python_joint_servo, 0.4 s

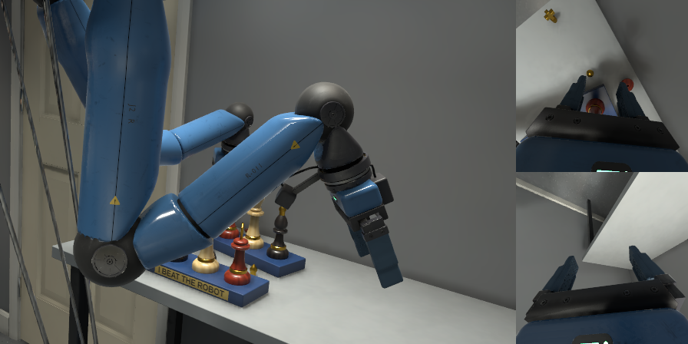R joints 26 -10 144 0 -107 4, 375 -358 223, 41 -20 -89, 49 87 3, 94. L joints 10 23 87 -14 -101 -125, 580 361 127, 9 26 -96, 93 -36 -1, 57. Torso joints 726. Base. Camera -178 -814 467, 58 79 -19, 81 -57 10
right.servo_j([0.449, -0.179, 2.522, -0.001, -1.866, 0.070])
right.gripper.move(0.094)
left.servo_j([0.178, 0.401, 1.510, -0.250, -1.762, -2.190])
left.gripper.move(0.057)
torso.move(0.726)
base.move(0.000, 0.000, 0.000)

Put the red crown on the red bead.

right.servo_j([0.450, -0.180, 2.523, 0.000, -1.866, 0.069])
left.servo_j([0.111, 0.600, 1.030, -0.237, -1.542, -1.927])
